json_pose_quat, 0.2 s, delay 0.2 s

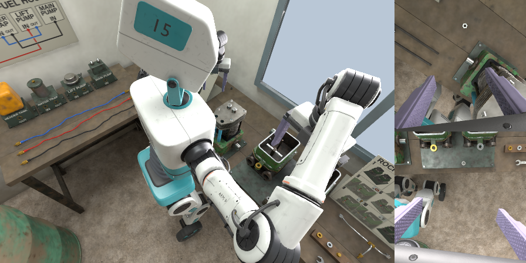R 247 -365 536, 0 0 -100, 0 -100 0, 128. L 351 187 320, 0 0 -100, 80 -60 0, 85. Base. Camera -118 -462 1036, 29 51 -81, 87 -49 1
{"right": {"position": [0.247, -0.365, 0.536], "rotation": [0.001, -1.000, 0.000, 0.000], "gripper": 0.128}, "left": {"position": [0.351, 0.187, 0.320], "rotation": [0.002, 0.895, 0.446, -0.001], "gripper": 0.085}, "base": [0.000, 0.000, 0.000]}

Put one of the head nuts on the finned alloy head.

{"right": {"rotation": [0.000, -1.000, 0.000, 0.000]}, "left": {"position": [0.341, 0.254, 0.291], "rotation": [-0.002, 0.817, 0.576, 0.000], "gripper": 0.027}}
